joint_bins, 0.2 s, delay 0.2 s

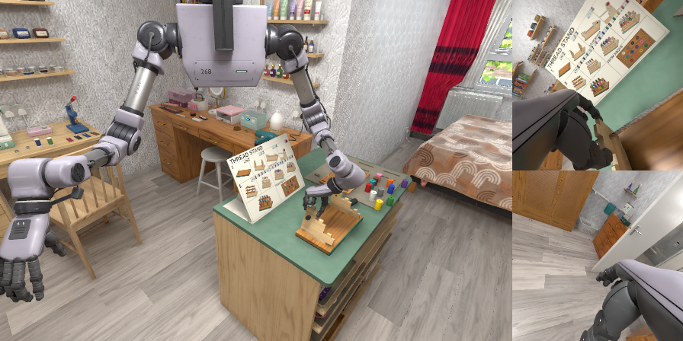R joints 21 22 82 23 -67 -3, 592 -425 1009, 0 0 -100, 100 0 0, 96, tips 15 -12 123, 26 105 124, 5 106 125, -16 106 122, -40 102 103. L joints -12 27 98 66 -101 -132, 257 314 859, 15 -21 -97, 69 73 -5, 29, tips 15 -15 124, 23 -73 125, 5 -45 63, -12 -43 55, -28 -40 51. Torso joints 783. Base. Camera 1052 -20 1510, -86 12 -49, 13 99 2

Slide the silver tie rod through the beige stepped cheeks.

128 128 128 128 128 128 255 128 128 128 128 128 128 128 128 128 128 128 128 128 128 128 130 125 128 125 126 129 34 128 128 128 128 128 128 128 128 128 128 128 128 128 128 128 128 128 128 128
